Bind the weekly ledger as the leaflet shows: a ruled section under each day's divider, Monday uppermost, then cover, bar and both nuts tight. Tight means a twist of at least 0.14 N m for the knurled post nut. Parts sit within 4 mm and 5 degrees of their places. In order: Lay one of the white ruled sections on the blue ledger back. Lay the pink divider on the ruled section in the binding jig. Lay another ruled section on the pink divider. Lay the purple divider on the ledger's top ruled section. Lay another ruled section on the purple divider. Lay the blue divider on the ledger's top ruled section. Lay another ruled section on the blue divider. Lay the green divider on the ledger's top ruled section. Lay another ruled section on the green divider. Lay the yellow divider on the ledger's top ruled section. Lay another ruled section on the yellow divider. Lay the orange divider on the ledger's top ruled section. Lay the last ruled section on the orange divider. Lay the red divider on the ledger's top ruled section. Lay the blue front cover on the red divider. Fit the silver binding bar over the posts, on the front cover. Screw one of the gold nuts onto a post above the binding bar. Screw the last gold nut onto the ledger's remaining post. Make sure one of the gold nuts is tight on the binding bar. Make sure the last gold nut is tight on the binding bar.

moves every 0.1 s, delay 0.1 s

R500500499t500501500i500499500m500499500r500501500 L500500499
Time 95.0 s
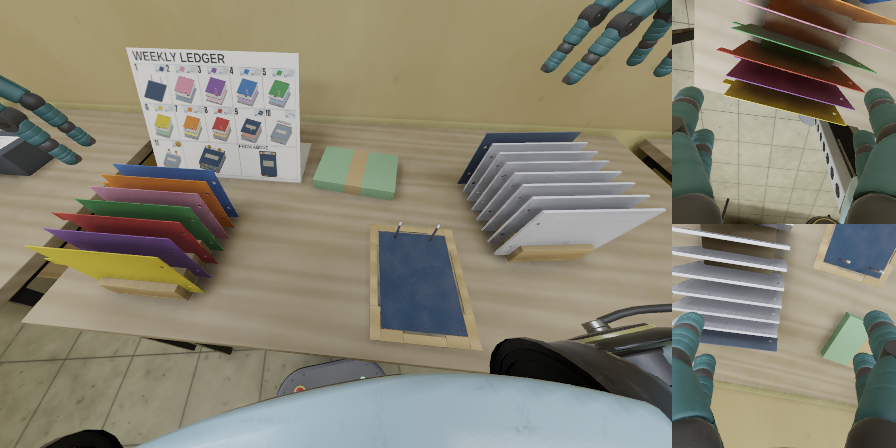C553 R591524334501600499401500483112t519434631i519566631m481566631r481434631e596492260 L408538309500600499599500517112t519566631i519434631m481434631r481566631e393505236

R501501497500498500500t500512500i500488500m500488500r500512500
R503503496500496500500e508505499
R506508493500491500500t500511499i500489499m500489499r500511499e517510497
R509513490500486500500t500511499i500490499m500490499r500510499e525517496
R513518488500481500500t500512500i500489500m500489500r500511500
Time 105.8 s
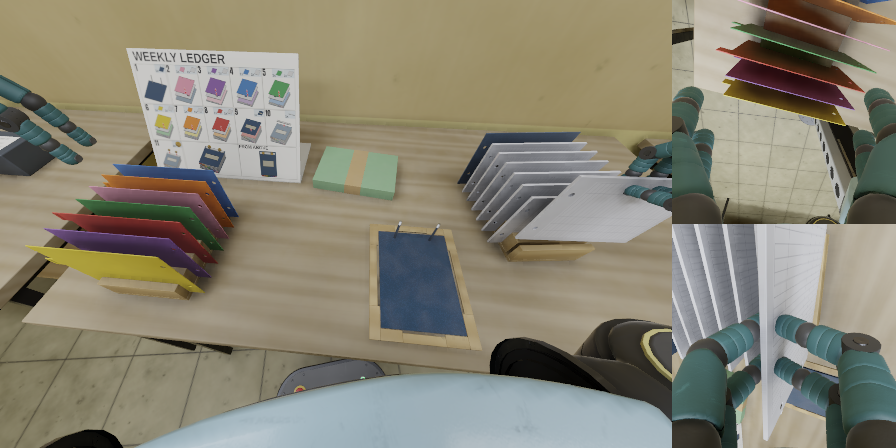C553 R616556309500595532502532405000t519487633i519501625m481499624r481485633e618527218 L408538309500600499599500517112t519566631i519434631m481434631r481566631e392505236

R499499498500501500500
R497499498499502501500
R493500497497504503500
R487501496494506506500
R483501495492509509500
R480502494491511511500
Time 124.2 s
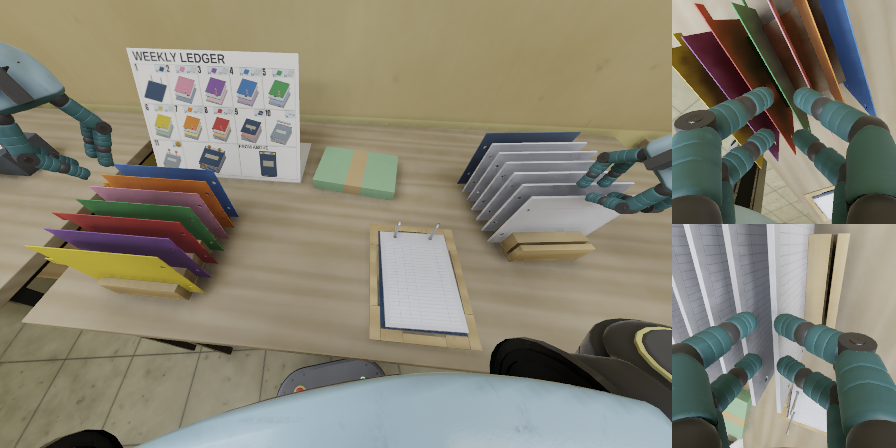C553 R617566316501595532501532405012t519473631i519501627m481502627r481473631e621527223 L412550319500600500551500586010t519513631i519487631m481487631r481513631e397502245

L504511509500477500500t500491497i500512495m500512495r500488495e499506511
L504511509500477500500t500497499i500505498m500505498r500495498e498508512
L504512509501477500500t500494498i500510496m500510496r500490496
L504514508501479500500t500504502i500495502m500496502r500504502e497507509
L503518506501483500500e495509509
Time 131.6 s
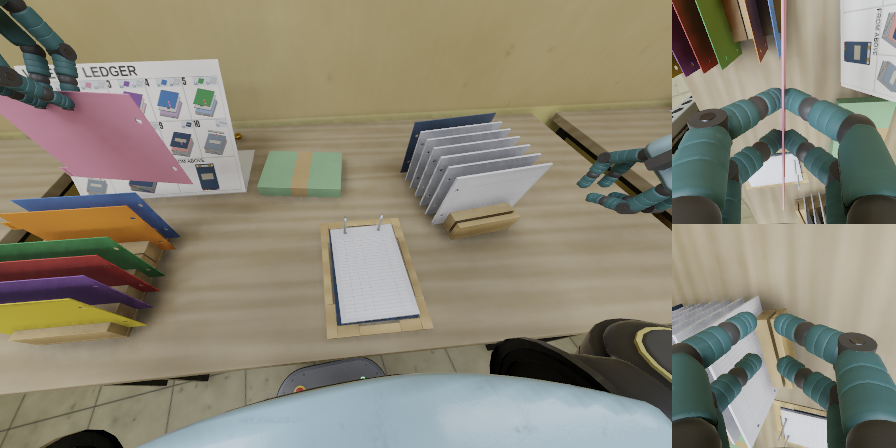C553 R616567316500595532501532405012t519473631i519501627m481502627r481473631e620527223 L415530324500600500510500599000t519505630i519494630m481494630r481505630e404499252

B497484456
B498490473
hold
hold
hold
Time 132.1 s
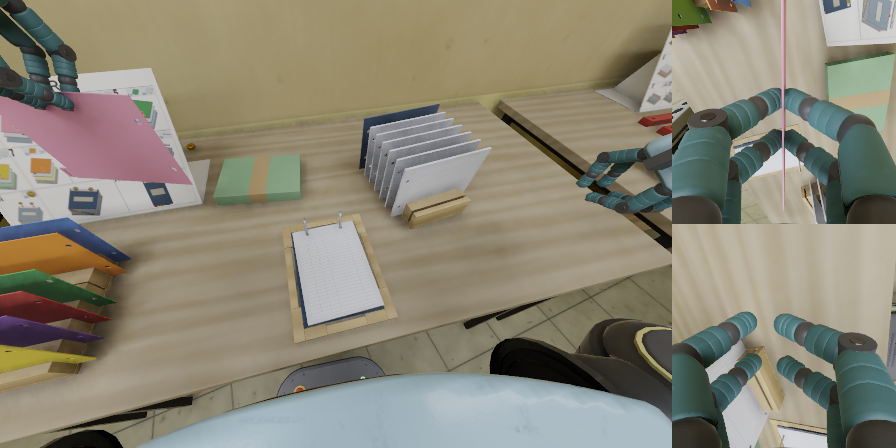C553 R616566316500595532501532405012t519473631i519501627m481502627r481473631e620527223 L415530324500600500510500599000t519505630i519494630m481494630r481505630e404499252

hold
hold
L503500498499499499500
L504503498498497498500t500480488i500533476m500533476r500469478
L507507496496494495500
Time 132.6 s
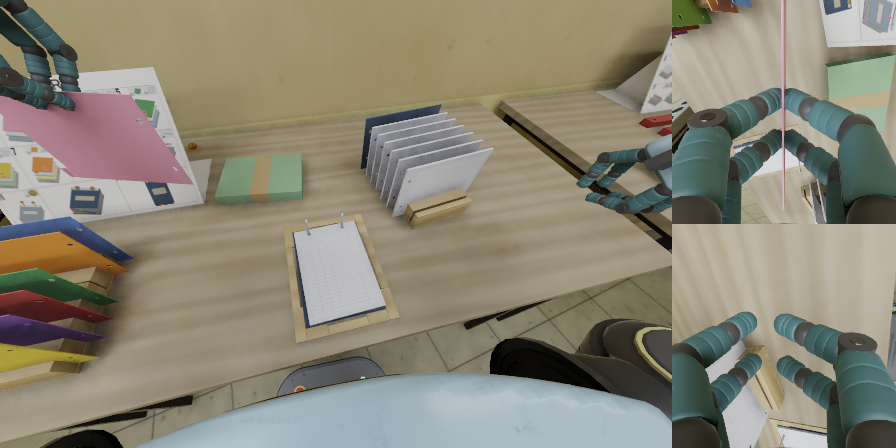C553 R617566316500595532501532405012t519473631i519501627m481502627r481473631e621527223 L416530324501600499509501600000t519505630i519494630m481494630r481505630e405499253

L511510495494491493500
L516512494492489491500
L518513493491488490500e496508508
L519514493490488490500e492511509
L519514492490487489500
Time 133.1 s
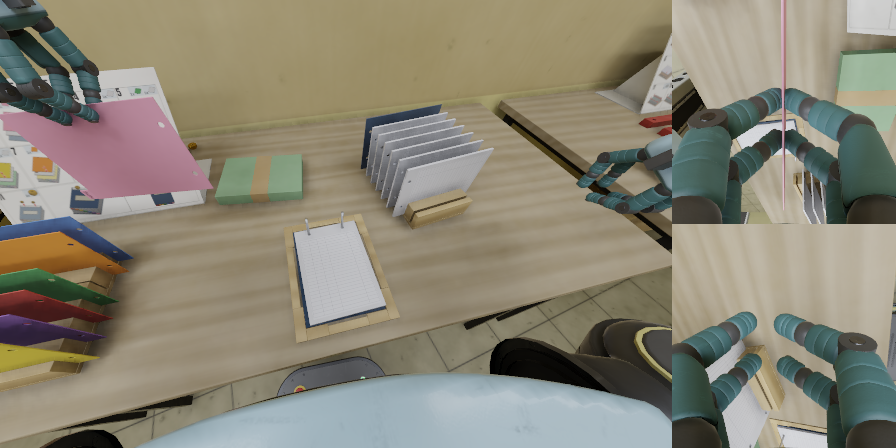C553 R617566316500595532501532405012t519473631i519501627m481502627r481473631e621527223 L422535322513599490496511599000t519505630i519494630m481494630r481505630e404501255

L519514492490487489500
L519514492491487489500
L519514492491487489500
L519514492491487489500
L518514492490487489500
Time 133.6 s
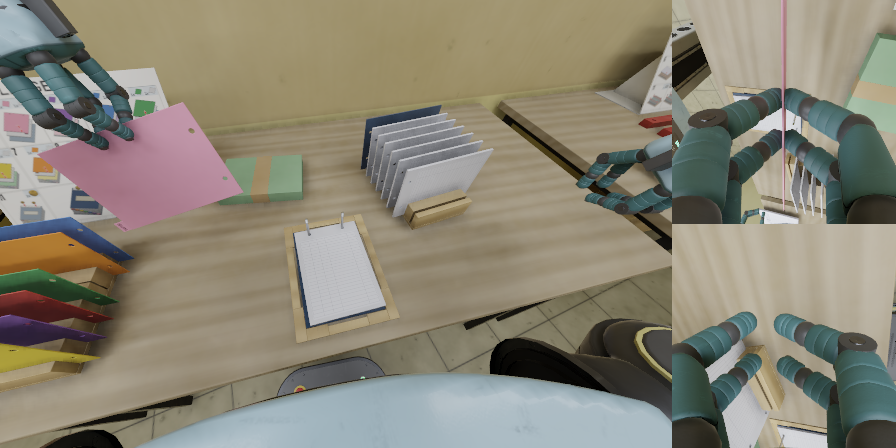C553 R617567316500595532501532405012t519473631i519501627m481502627r481473631e621527223 L430541319530594481481525595000t519505630i519494630m481494630r481505630e401504256

L518514493490487489500
L518514493490487489500
L519513493491487489500
L518513492491488490500
L518514492491487490500
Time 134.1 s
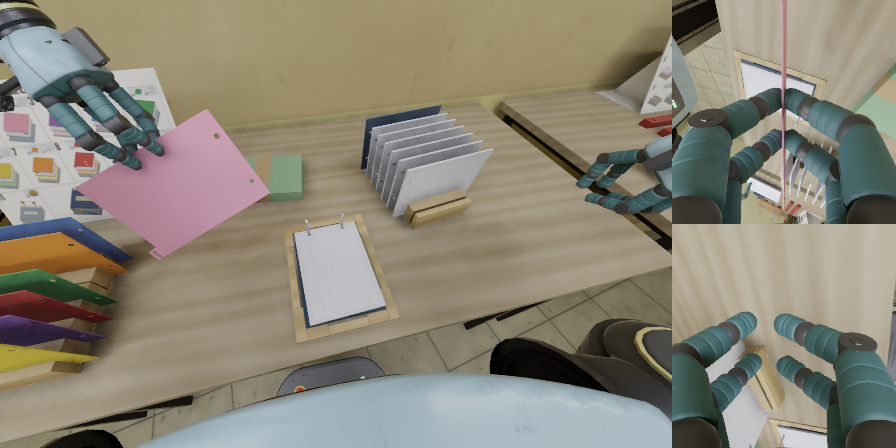C553 R617567316500595532501532405012t519473631i519501627m481502627r481473631e621527223 L438547316546585476470541586000t519505630i519494630m481494630r481505630e398507256

L519514492490487489500
L519514491490487489500
L519514491490487489500
L518514491491487489500e488514495
L519515492491487489500
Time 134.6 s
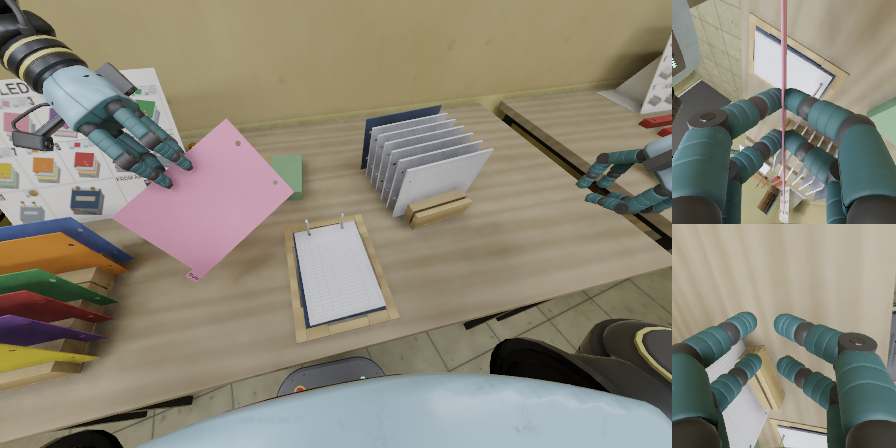C553 R617567316500595532501532405012t519473631i519501627m481502627r481473631e621527223 L447552313562574475462557573000t519505630i519494630m481494630r481505630e394511254

L519514492491487489500
L519514491490488489500
L519514491490488489500
L519514491491487489500
L519514491491487490500
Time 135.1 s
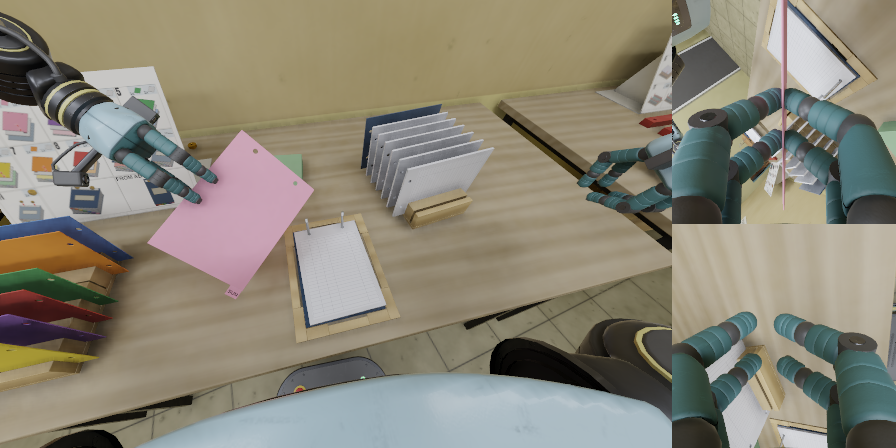C553 R617566316500595532501532405012t519473631i519501627m481502627r481473631e621527223 L455558310576561478460571558000t519505630i519494630m481494630r481505630e389515251

L519514490491487490500
L519514490491487490500
L520514491490487489500
L520514492491487489500
L520514492490487489500
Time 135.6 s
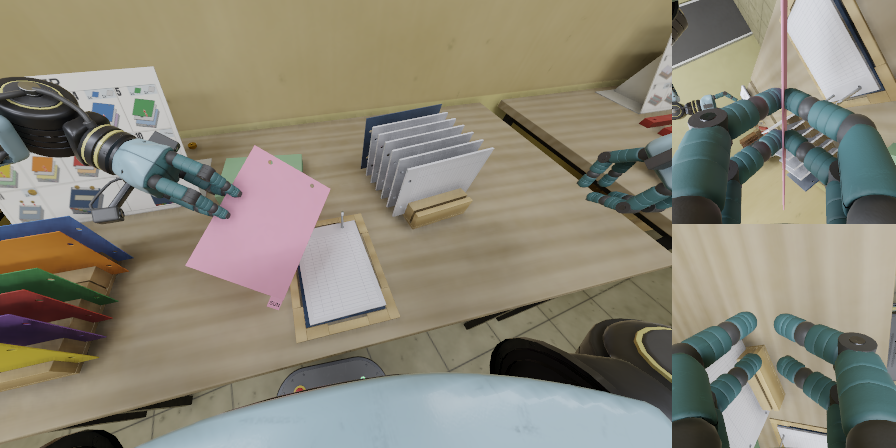C553 R617566316500595532501532405012t519473631i519501627m481502627r481473631e621527223 L463563307587547485462583541000t519505630i519494630m481494630r481505630e385520248

L519515492491487490500
L519515492491487490500
L519515491491487490500i500533474m500533475
L519515491491487489500
L519515491491487489500
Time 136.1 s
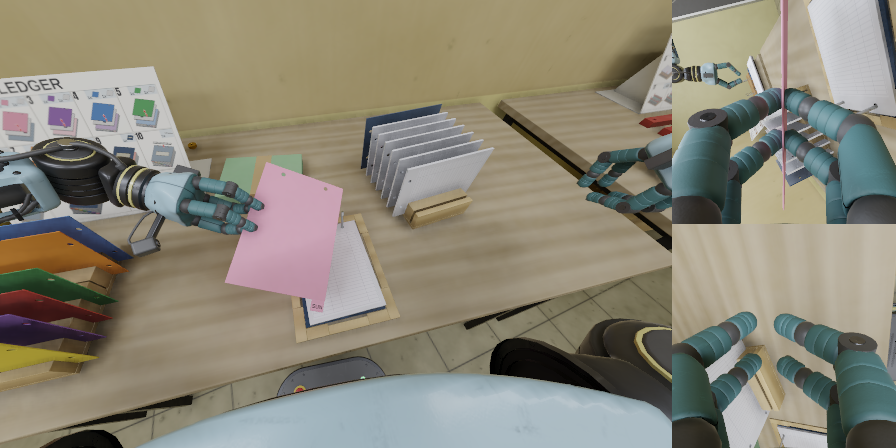C553 R617566316500595532501532405012t519473631i519501627m481502627r481473631e621527223 L472569305594533496469592523000t519505630i519494630m481494630r481505630e382526246

L519515492491487489500
L519515492491487490500
L519515491490487490500
L519515491491487490500e496517500
L519514491491488490500
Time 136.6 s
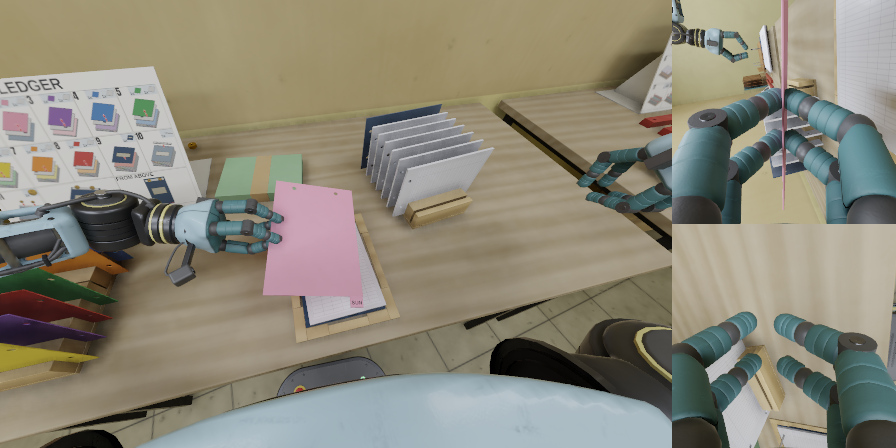C553 R617566316501595532501532405012t519473631i519501627m481502627r481473631e621527223 L480574302598519510480598505000t519505630i519494630m481494630r481505630e379534245

L518513491492489491500e498515504
L515511492493491492500
L510508494495493495500e499509502
L505504496497495497500
L502502497
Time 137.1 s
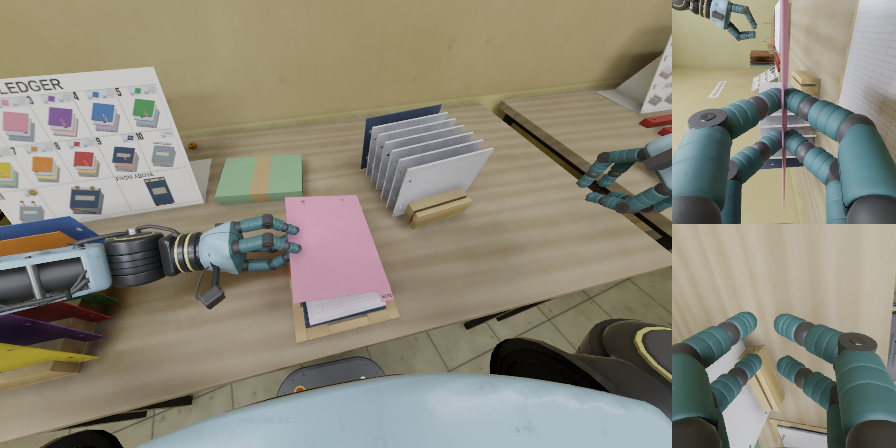C553 R617566316501595532501532405012t519473631i519501627m481502627r481473631e621527223 L485578300597511521490599495000t519505630i519494630m481494630r481505630e379538246

hold
hold
hold
hold
L500499499e504488506
Le508477512
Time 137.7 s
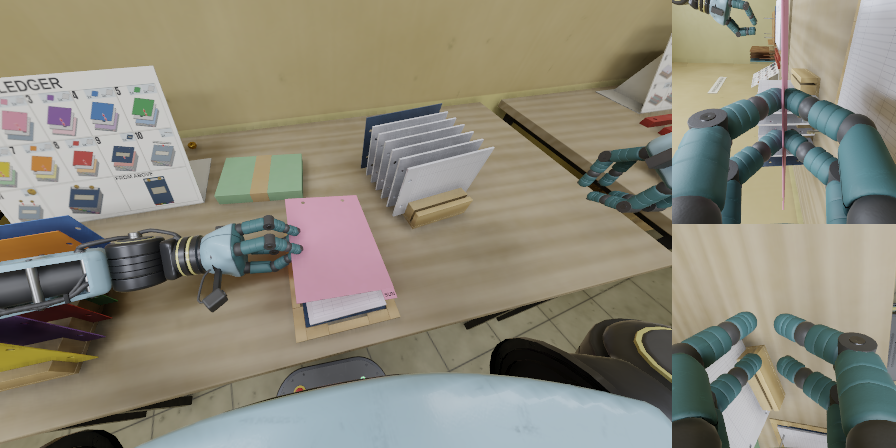C553 R617566316501595532501532405012t519473631i519501627m481502627r481473631e621527224 L486578300597511522490599494000t519505630i519494630m481494630r481505630e379538246

L500499499e512467516
Le517462519
L500500499500500500500e521460520
L499500500e520466517
Lt500481489i500533475
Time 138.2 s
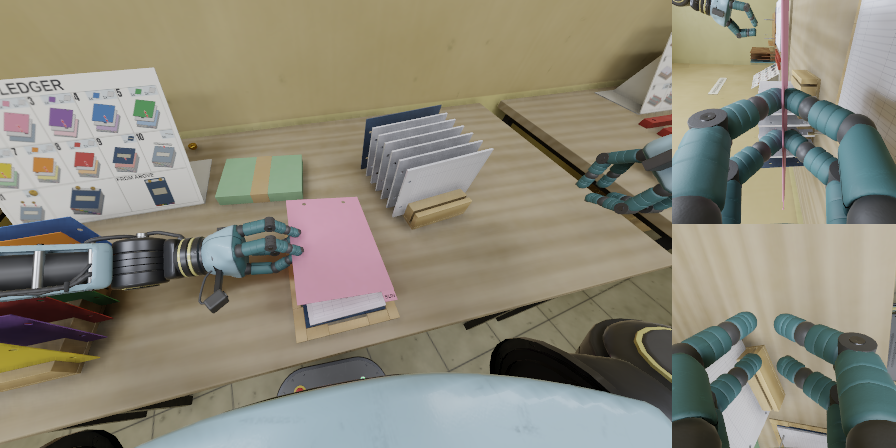C553 R617567316501595532501532405012t519473631i519501627m481502627r481473631e621527223 L486579300597511521491599494000t519505630i519494630m481494630r481505630e385525253

hold
hold
hold
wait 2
L500502499501500499500
L500505498
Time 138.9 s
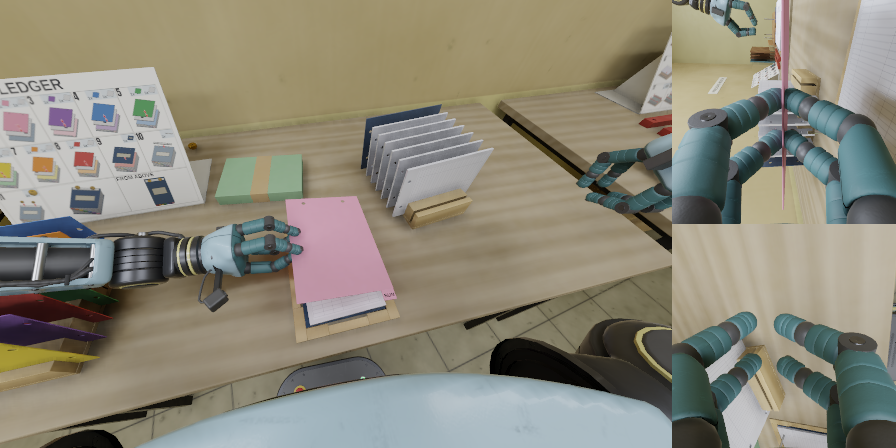C553 R617566316500595532501532405012t519473631i519501627m481502627r481473631e621527223 L486579300597511521490599494000t519505630i519494630m481494630r481505630e387523254

L500511498501500497500
L500516498500499496500
L500520499501499495500
L500521499501499495500
L500518499501499496500
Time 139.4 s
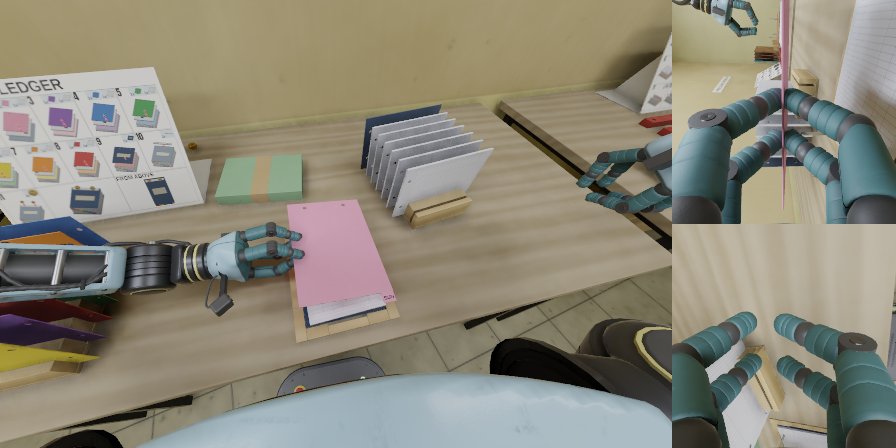C553 R617566316500595532501532405012t519473631i519501627m481502627r481473631e621527223 L486584300597506522495600495000t519505630i519494630m481494630r481505630e386530258

L500513498500500497500
hold
hold
L500501499
hold
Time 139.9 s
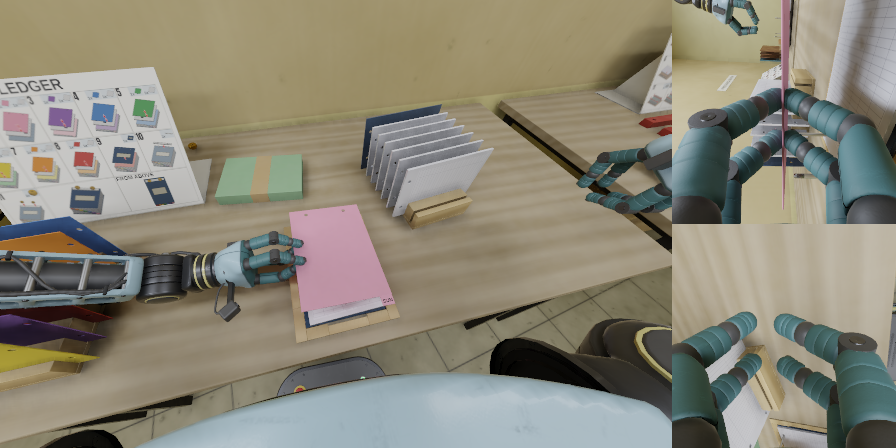C553 R617566316500595532501532405012t519473631i519501627m481502627r481473631e621527223 L486588300597503522498600495000t519505630i519494630m481494630r481505630e386533260

hold
L499500499
hold
L499501499
L499502500
L499503500500499499500
L499504500500499500500
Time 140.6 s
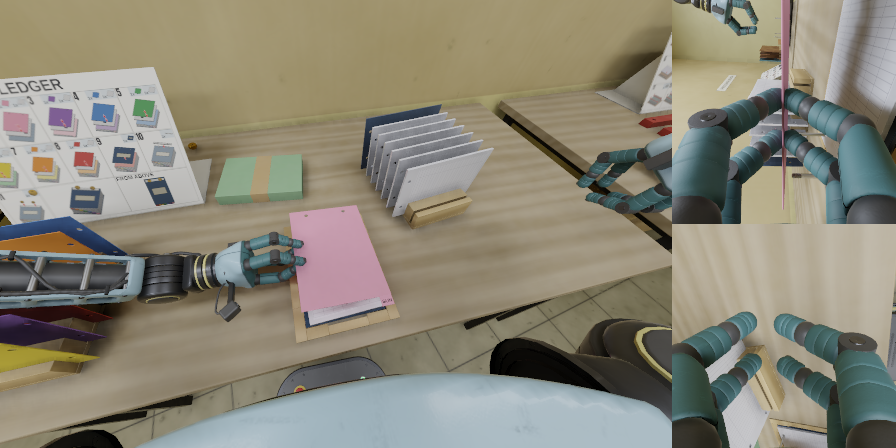C553 R617566316500595532501532405012t519473631i519501627m481502627r481473631e621527223 L486589300597503522498600495000t519505630i519494630m481494630r481505630e386534261

L499505499
L500506499
L500506499500500501500
L500506499
L500504499
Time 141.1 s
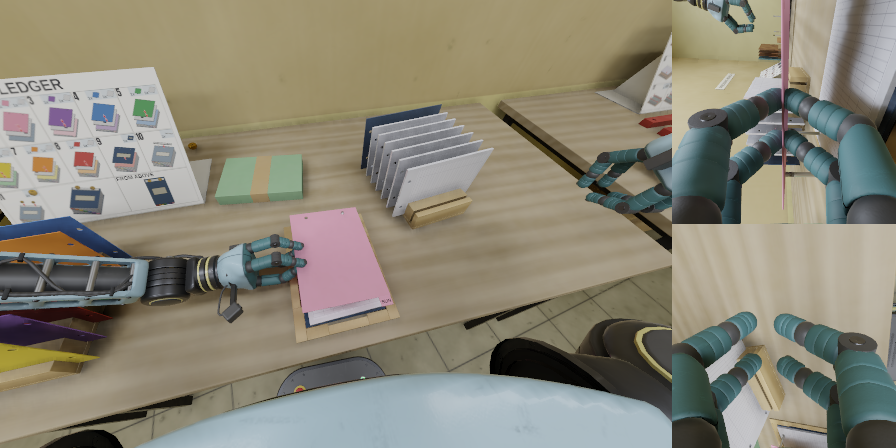C553 R617566316501595532501532405012t519473631i519501627m481502627r481473631e621527223 L486591300597503523498600495000t519505630i519494630m481494630r481505630e386535261

L500503499
hold
hold
hold
L499500499499500501500
hold
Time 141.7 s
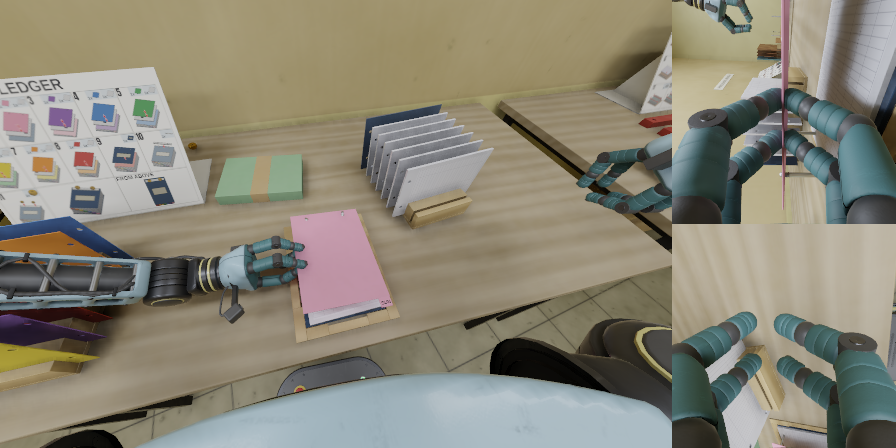C553 R617566316500595532501532405012t519473631i519501627m481502627r481473631e621527223 L486592300597504523497600495000t519505630i519494630m481494630r481505630e386535262

L499501499498500502500
L500502499497500502500
L500502499496500502500
L500502499496500503500
L500502499
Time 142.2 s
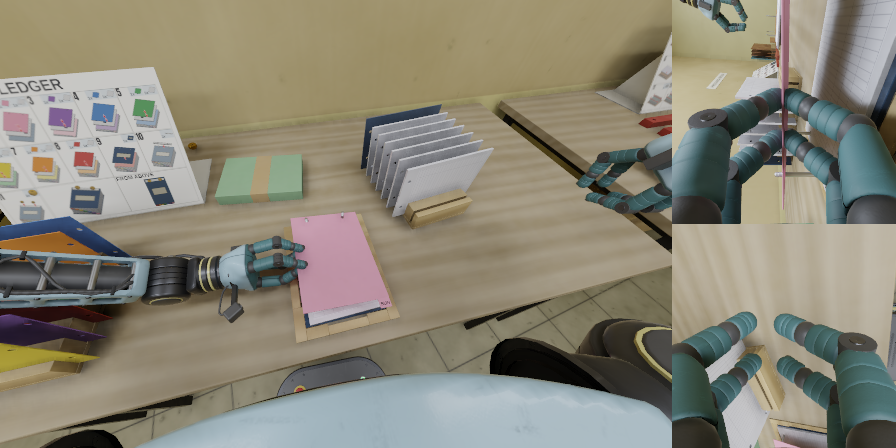C553 R617566316501595532501532405012t519473631i519501627m481502627r481473631e621527223 L486593300597508523494599490000t519505630i519494630m481494630r481505630e387534262

L500501499498501502500
hold
hold
L499500499
Lm500533474r500470479
hold
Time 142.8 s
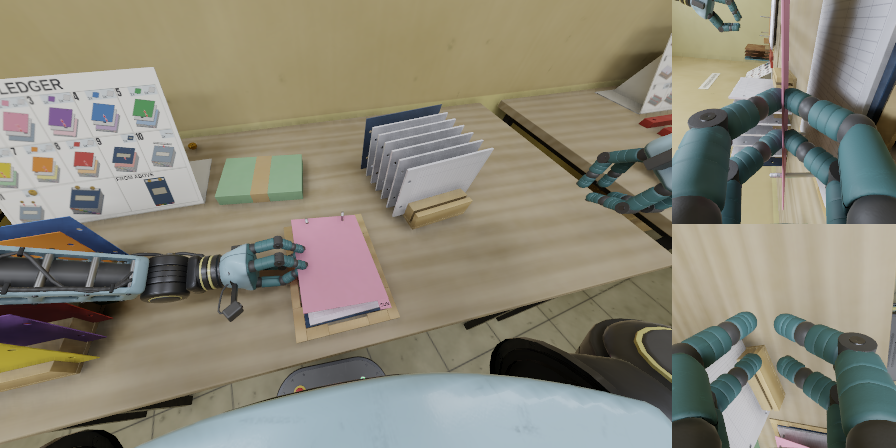C553 R617566316500595532501532405012t519473631i519501627m481502627r481473631e621527223 L486593300597510522493599489000t519505630i519494630m481495630r481505630e387533262

hold
L500501499499500502500t500490495i500519489m500519489r500483491
L500502499499500505500t500499500i500499500m500500501r500499500
L500503499498500509500t500502500i500498500m500498500r500502500
L499503499497500513500t500504500i500496500m500496500r500504500
L499504499497500515500t500504500i500497500m500497499r500504500
L499504499497500516500t500503500i500497500r500503500
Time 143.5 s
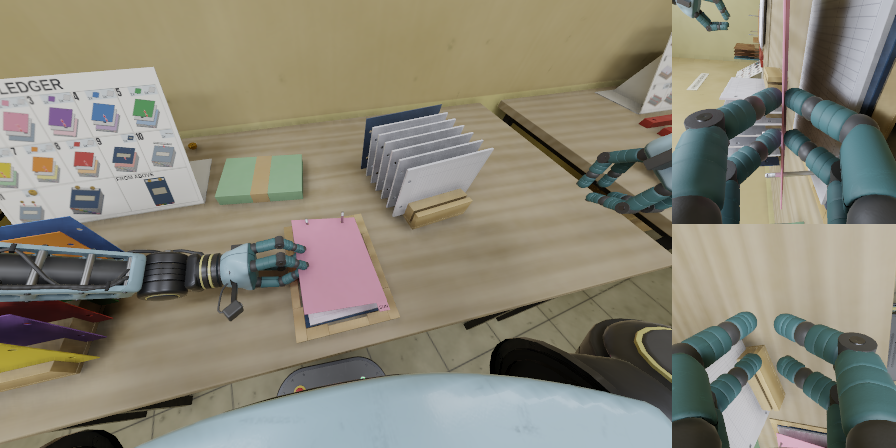C553 R617566316501595532501532405012t519473631i519501627m481502627r481473631e621527223 L486595300596520521483598486002t519509630i519491630m481491631r481509630e389528262

L498504499497500516500
L497504499496500516500m500499500
L495504498496500515500e510477497
L494503498497500514500
L491501497498500512500e507482492
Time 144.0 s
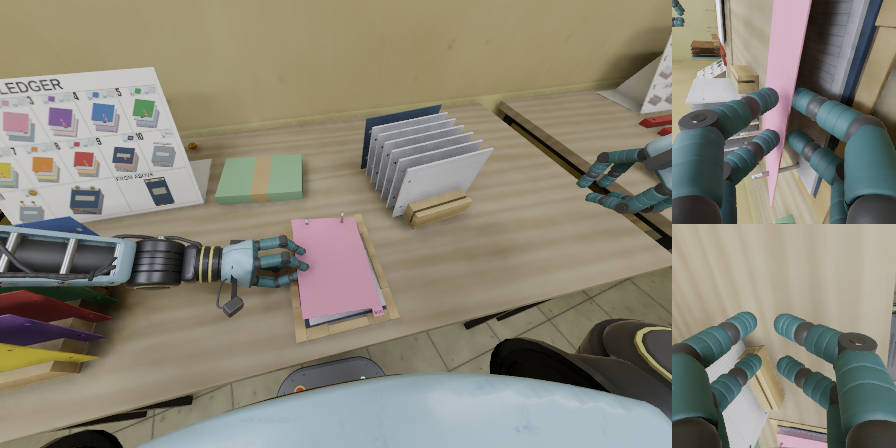C553 R616566316501595532501532405012t519473631i519501627m481502627r481473631e621527223 L485597300589541520462591482007t519512630i519488630m481488630r481511630e393518261

L488499497498500510500
L486499497498500508500t500499499e507482490
L486499497498500507500m500501499
L488499497499500506500r500501500e504487492
L491499497499500505500t500502501i500499500m500499500r500502500
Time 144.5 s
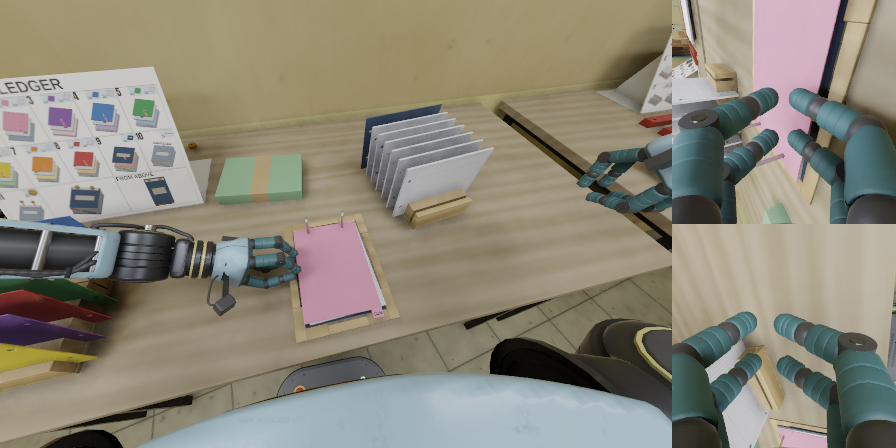C553 R617566316500595532501532405012t519473631i519501627m481502627r481473631e621527224 L480597299583552519451585479006t519511630i519488630m481489630r481511630e395511257

Li500498500m500498501
L497500498t500503501r500502500
Lm500498501
hold
hold
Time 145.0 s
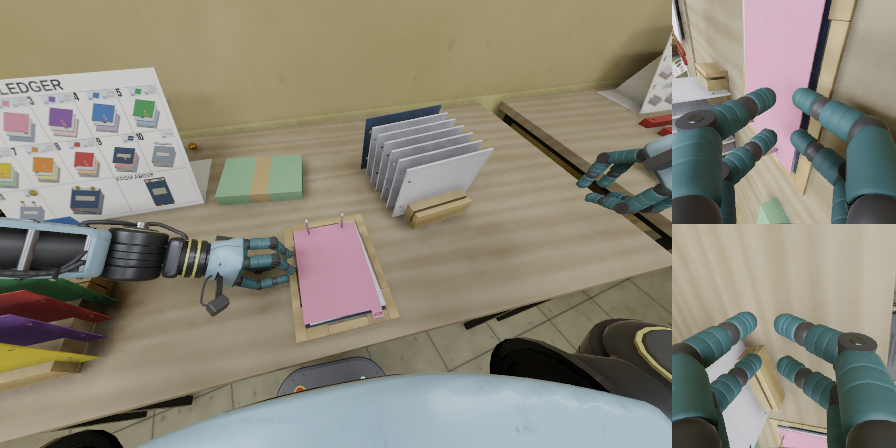C553 R616567316500595532501532405012t519473631i519501627m481502627r481473631e621527223 L478597299581555518448583479011t519514631i519486630m481486631r481513631e396509256

L498496499501502501500t500498499i500503499m500504498r500497499e502496497
L497491499502505503500t500492497i500513495m500514494r500487495
L495483498504509505500t500497499i500505499m500506498r500495499e515478490
L494476498506513508500t500491497i500513494m500514494r500486494e520472486
L492470498507517509500t500501501i500499501m500500501r500500501e518472480
L491467497508519511500t500495498i500508497m500509496r500490496e514476478
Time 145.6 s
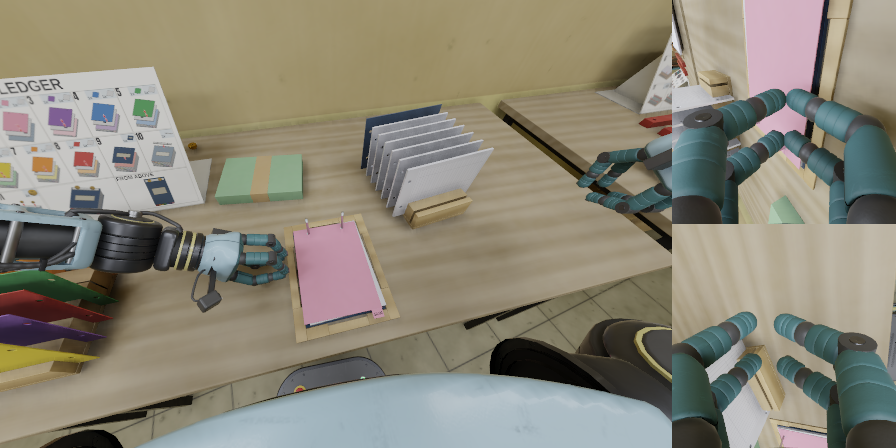C553 R617566316501595532501532405012t519473631i519501627m481502627r481473631e621527223 L477592298579559513442580488000t519508629i519495628m481494628r481506629e401501252

L490466497508520511500t500504502i500494503m500494502r500505502e510481477
L490466497508520512500r500505502e507485478
L488467497508520512500t500503502m500495502e506488479
L485469496508520512500e503492480
L479472493508520512500e496498479
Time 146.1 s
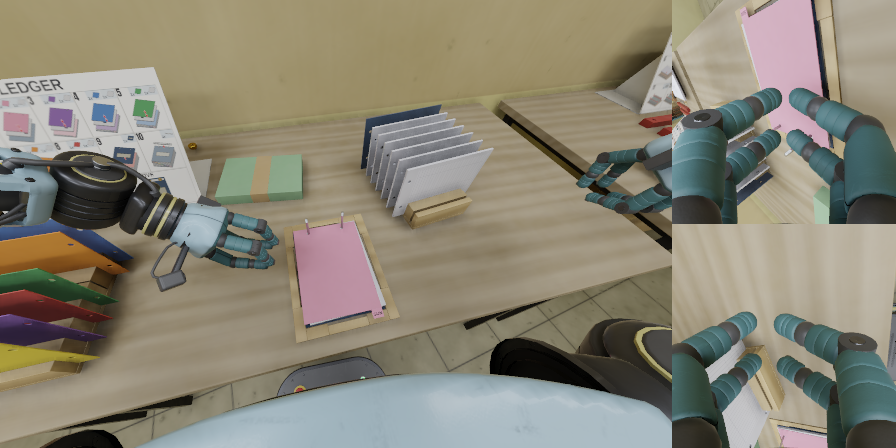C553 R616566316500595532501532405012t519473631i519501627m481502627r481473631e621527223 L473579297571571500430570514006t519511631i519490630m481489630r481511631e404495243

L472476490508520512500e488504478
L466479488508520512500e481510478
L462481488508520512500e477515479
L460481487508520512500e475520479
L459481486508521512500
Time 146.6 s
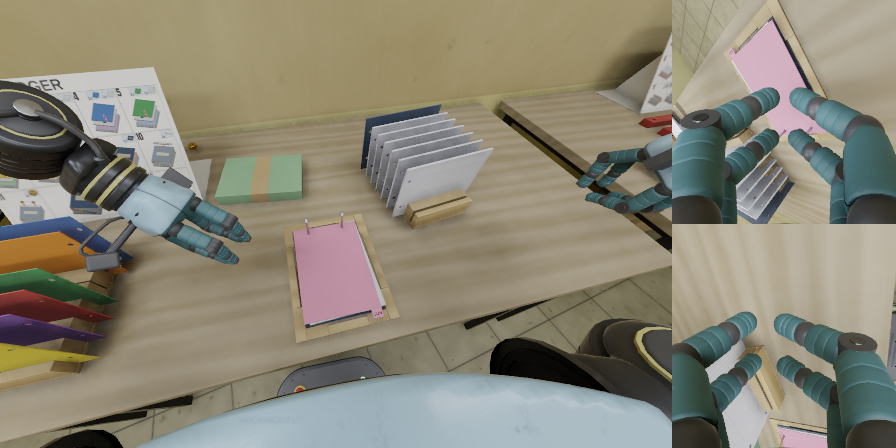C553 R617566316500595532501532405012t519473631i519501627m481502627r481473631e621527224 L461570294557581491427555540006t519511631i519489631m481489631r481511631e398499234

L459481485508521512500
L459482485508521512500
L459482485508520512500e491508479
L459482485508520512500
L460481485508520512500
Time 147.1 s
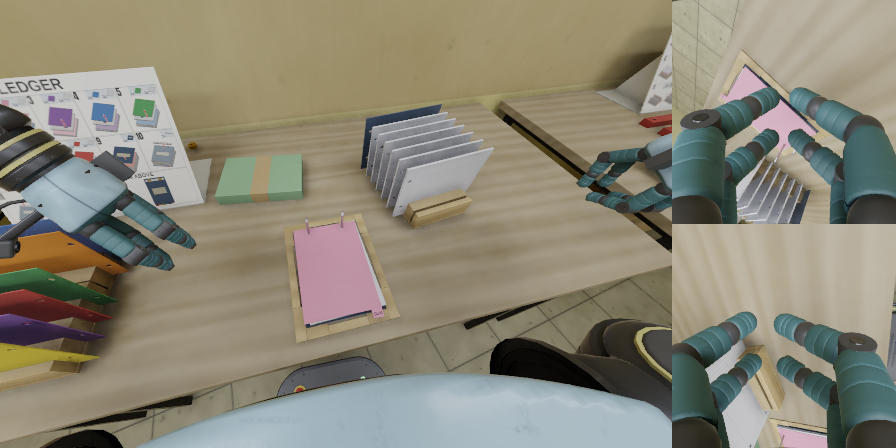C553 R617566316500595532501532405012t519473631i519501627m481502627r481473631e621527224 L444563288541591488434538565006t519511631i519489631m481489631r481511631e392503225

L460482485507521512500
L461482485507521513500
L460482485507520513500e498508479
L456485484507519512500
L451489482506518510500
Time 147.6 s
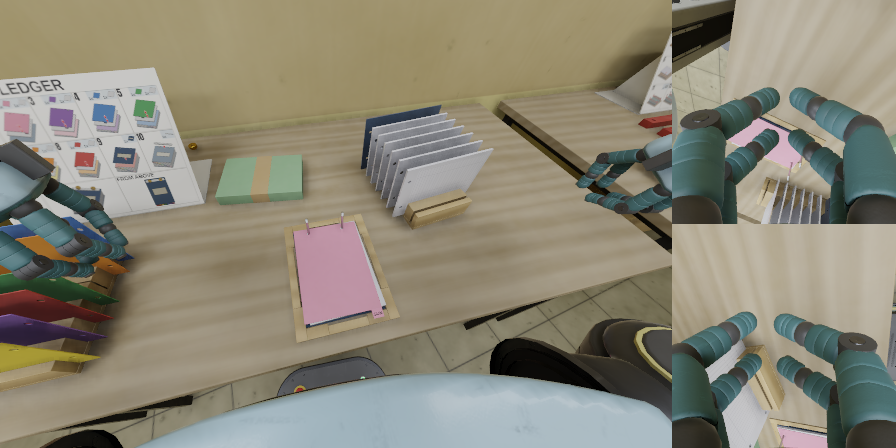C553 R617566316500595532501532405012t519473631i519501627m481502627r481473631e621527224 L428556283522597490450520584006t519511631i519489631m481489631r481511631e390508216

L445495479505515509500e487529474
L439500477504513508500e489531471
L436503475504512507500e498522466
L435504473503511507500e510509463
L435504473503511507500e516500464
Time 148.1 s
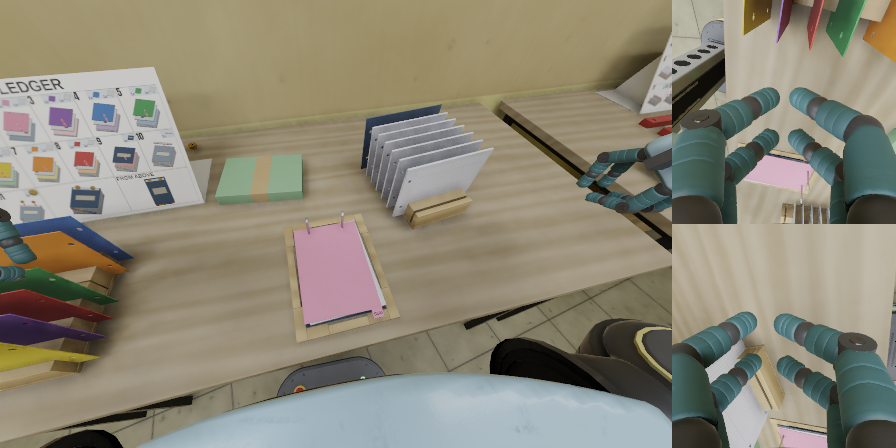C553 R617566316500595532501532405012t519473631i519501627m481502627r481473631e621527224 L405555276511599495465508593006t519511631i519489631m481489631r481511631e388518204

L436504475503510507500
L439507477503509507500
L444511479503508506500
L458518484502507505500
L473522490
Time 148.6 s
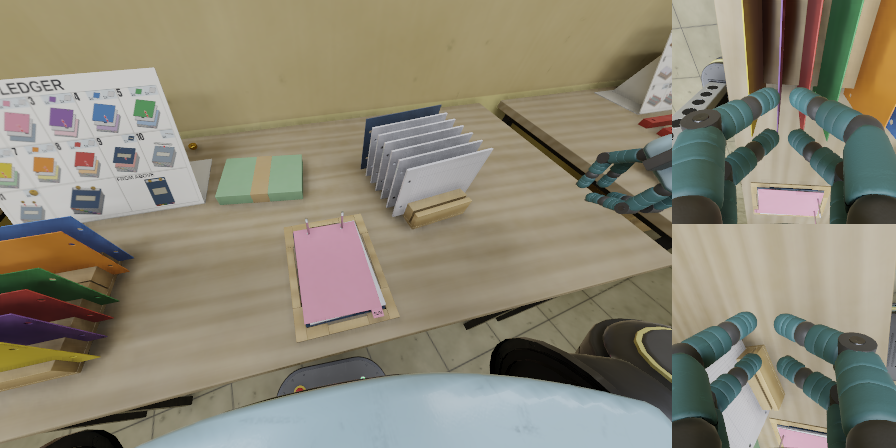C553 R617566316500595532501532405012t519473631i519501627m481502627r481473631e621527224 L380557267503600500476501597006t519511631i519489631m481489631r481511631e392520193

L487521495
L495517498
hold
L500505500
hold
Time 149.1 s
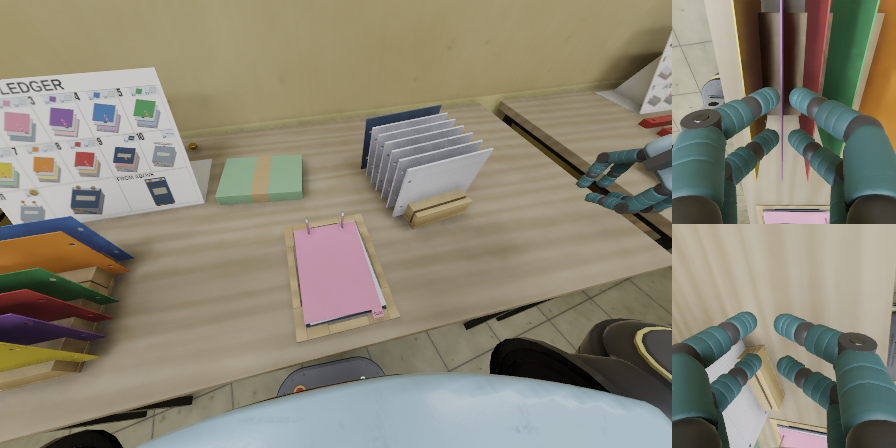C553 R617566316501595532501532405012t519473631i519501627m481502627r481473631e621527224 L375564265501600500479500598006t519511631i519489631m481489631r481511631e392521192

L500501500
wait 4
L501500500
hold
hold
L500500500
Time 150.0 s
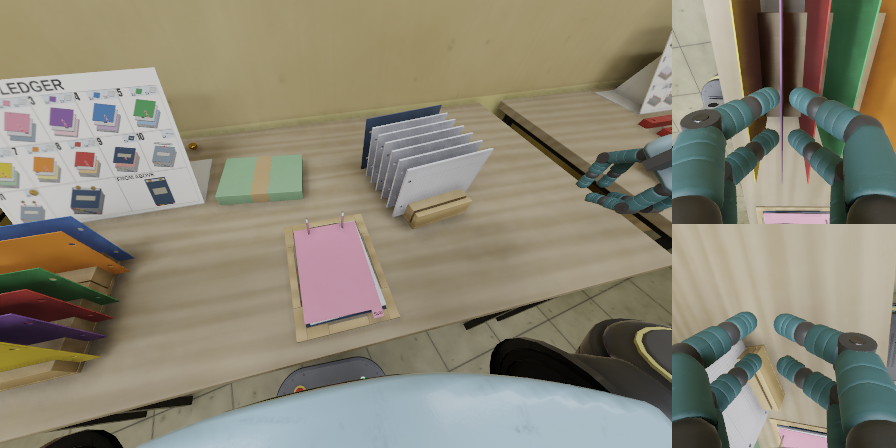C553 R617566316501595532501532405012t519473631i519501627m481502627r481473631e621527224 L375565265501600500479500598006t519511631i519489631m481489631r481511631e392521192

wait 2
Rt500496501i500505502m500504502r500496501
Rt500479502i500528508m500527509r500479502
Rt500459497i500557505m500556505r500456496
Rt500446485i500575492m500575492r500444485
Rt500455481i500568480m500567480r500452480
Rt500474485i500544478m500544478r500470483
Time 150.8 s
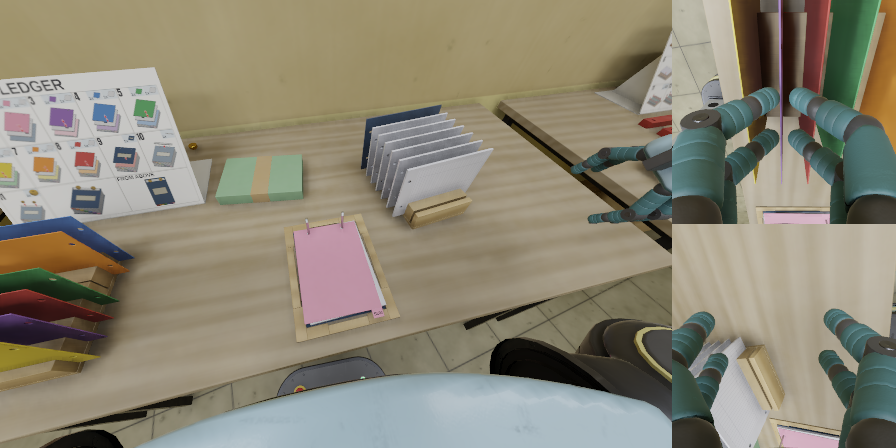C553 R617566316501595532501532405112t519423625i519563632m481562632r481427626e621527224 L375565265501600500479500598006t519511631i519489631m481489631r481511631e392521192

Rt500489492m500522485
hold
hold
R494499499500502500500t500512508i500489507m500488507r500512508
R486499498499505501500t500504503i500494504m500494505r500506505
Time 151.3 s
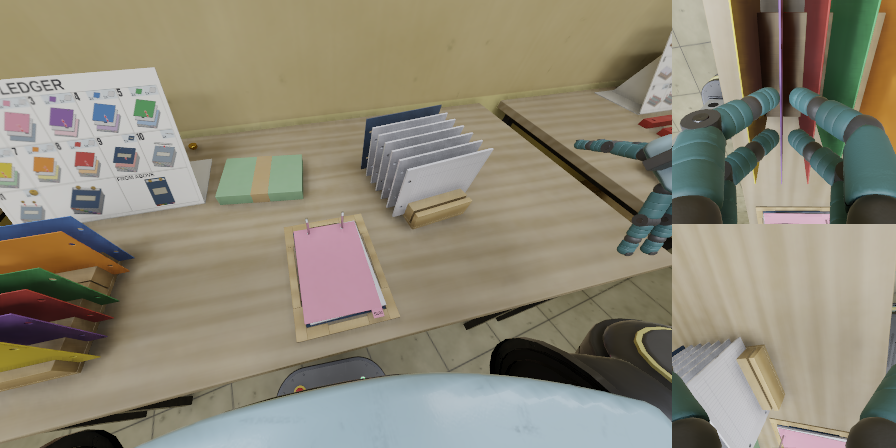C553 R617566316501595532501532405112t519406613i519594614m481594613r481406613e621527224 L375565265501600500479500598006t519511631i519489631m481489631r481511631e392521192

R473498497498511502500t500503501i500497501m500497501r500503502
R462497497497515503500t500504501i500497501m500497501r500504502
R452496496496519503500t500505503i500495503m500496502
R446495495495521504500t500504502m500495503r500505503
R443495495495522504500t500506504i500491506m500491506r500508505
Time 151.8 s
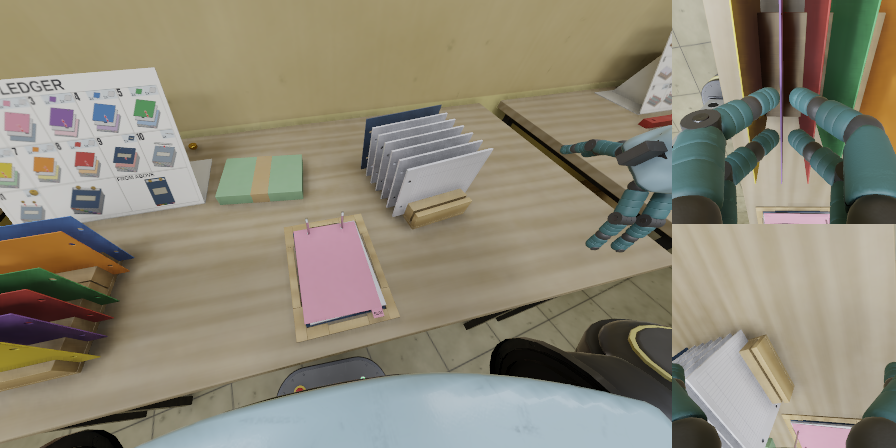C553 R604565315504596528484529406112t519417620i519584620m481585619r481415620e621523227 L375565265501600500479500598006t519511631i519489631m481489631r481511631e392521192

R442495495495523504500t500514507i500480510m500480510r500519510
R441495496496523504500t500499500i500500499m500500499r500500499
R440495497496523505500t500495497m500505496r500495497
R440494496496522505500t500493496m500509495
R440494495495522506500
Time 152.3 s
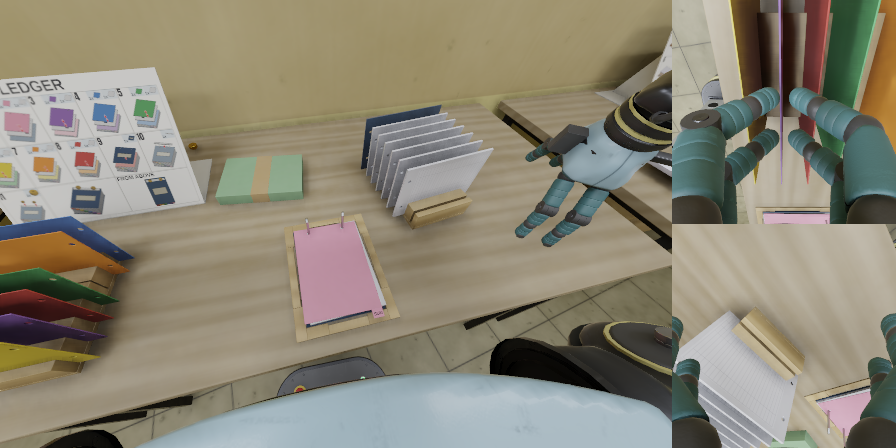C553 R581563314508597521454522414112t519419622i519579622m481579622r481420623e621516241 L375565265501600500479500598006t519511631i519489631m481489631r481511631e392521192

R441496493495522506500i500502499
R441498492495522506500
R440503489496521505500
R439508486496521505500e467469529
R439514482496520505500e473480536
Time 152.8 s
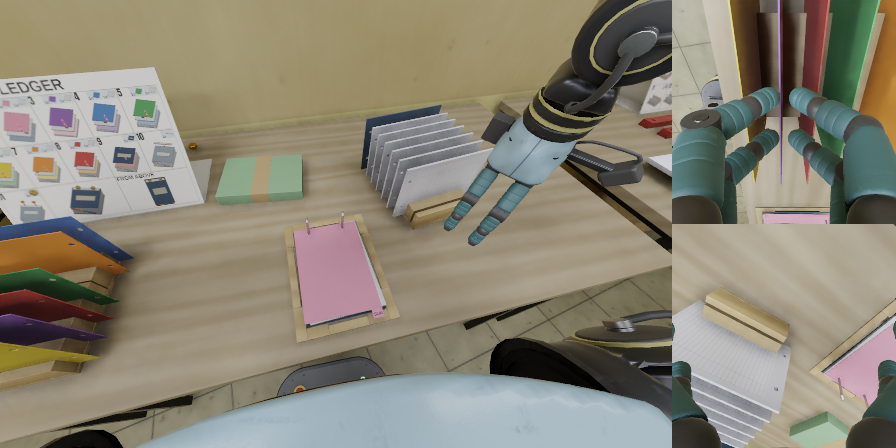C553 R558562311508599513429515431112t519418621i519582621m481582621r481418621e609500253 L375565265501600500479500598006t519511631i519489631m481489631r481511631e392521192

R440518480496519506500e477489542
R441520479496518506500e475492546
R440522479496518506500e470494548
R439522478496518505500e466497550
R439522479496517505500e462501550
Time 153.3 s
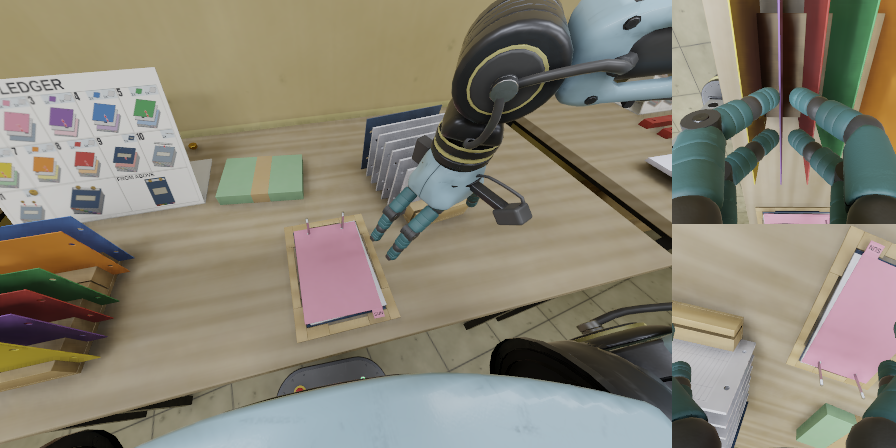C553 R534570303507600507413509452112t519418621i519582621m481582621r481418621e596495271 L375565265501600500479500598006t519511631i519489631m481489631r481511631e392521192

R442522479496516505500e464512555
R446521480496515505500e470534569
R455519483496513505500e479551573
R471513489497509505500e489547556
R485507495
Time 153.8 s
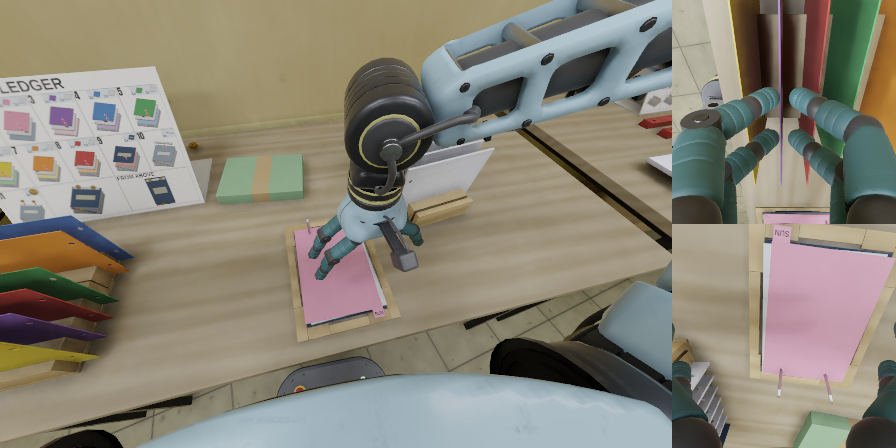C553 R513578296504600501405504471112t519418621i519582621m481582621r481418621e584506295 L376565265501600500479500598006t519511631i519489631m481489631r481511631e393521192

hold
hold
hold
hold
hold
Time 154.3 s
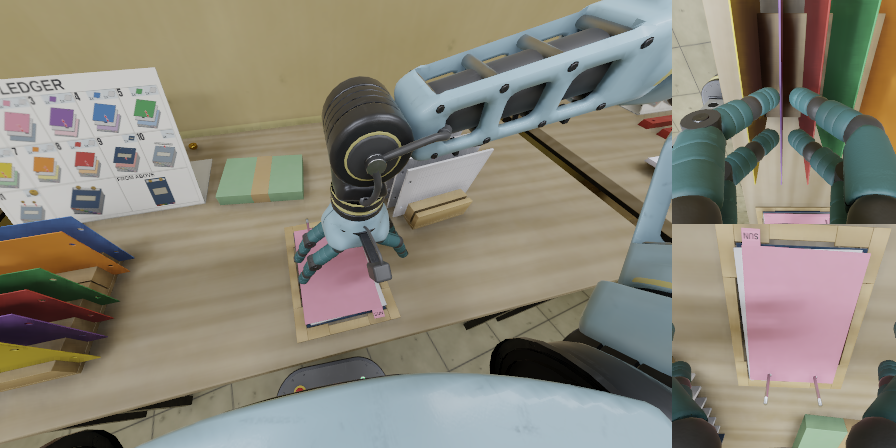C553 R510579295501600500404501473112t519418621i519582621m481582621r481418621e584509298 L375565265501600500479500598006t519511631i519489631m481489631r481511631e393521192

hold
hold
R502500499
R503500499
hold
hold
